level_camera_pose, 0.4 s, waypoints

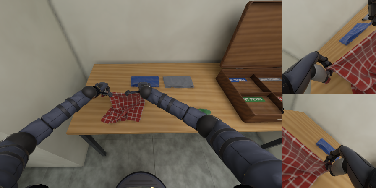R 5 617 528, -1 98 21, -8 -21 97, 0, tips 16 42 123, 24 54 125, 6 54 124, -10 43 56, -22 42 51. L -239 617 524, 0 98 22, -13 21 -97, 0, tips 16 -42 122, 23 -55 124, 6 -53 123, -10 -43 56, -22 -41 51. Base. Head 0 50. Camera 741, 0 77 64, 100 0 0
R501654382499598521492479597000t500500500i500500500m500500500r500500500l500500500 L440654381500598522487521403000t500500500i500500500m500500500r500500500l500500500 B500500500 E500500

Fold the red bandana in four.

R498655382500598521492479597000t501508497i499495498m500497499l501499501 L437654381500598521487520403000t501494498i499505498m500501499r500501500 E500501
